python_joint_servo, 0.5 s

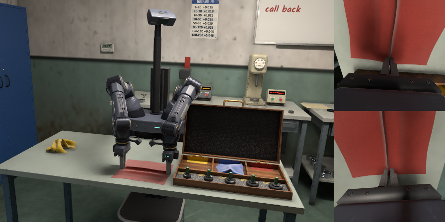R joints -15 78 0 49 -22 60 -62, 623 -18 13, 0 1 -100, 100 -1 0, 5. L joints 8 67 9 58 -34 57 -76, 627 221 13, 0 0 -100, -100 1 0, 2. Torso joints 597. Base. Camera 1863 431 636, -95 -18 -24, -19 98 3
right.servo_j([-0.262, 1.366, 0.000, 0.851, -0.388, 1.046, -1.082])
right.gripper.move(0.005)
left.servo_j([0.140, 1.176, 0.151, 1.020, -0.589, 0.998, -1.330])
left.gripper.move(0.002)
torso.move(0.597)
base.move(0.000, 0.000, 0.000)

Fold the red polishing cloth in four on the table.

right.servo_j([-0.267, 1.342, 0.001, 0.868, -0.387, 1.055, -1.080])
right.gripper.move(0.000)
left.servo_j([0.135, 1.150, 0.152, 1.042, -0.586, 1.005, -1.325])
left.gripper.move(0.000)
